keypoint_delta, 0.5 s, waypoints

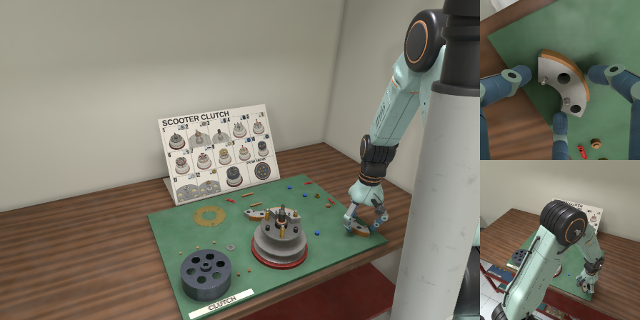R 371 616 745, 0 100 0, -89 0 46, 66, tips 0 -41 146, 35 20 146, -35 21 147. Base. Camera 654, 1 48 88, 100 -1 0

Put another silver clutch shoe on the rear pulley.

R500504500491500505509500495t500507500i493496500m504497500 B500500500
